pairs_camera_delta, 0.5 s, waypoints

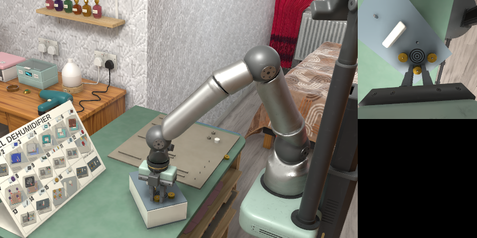R -69 253 1266, -5 88 47, 95 18 -24, 21. Base. Camera 921, 5 -88 -47

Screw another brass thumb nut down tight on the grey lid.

position x=+1 y=-1 z=+1 rotation rx=-0.9 ry=+23.8 rz=+12.9 grip=-10 | base forward=+0 left=+0 turn_left=+0.0
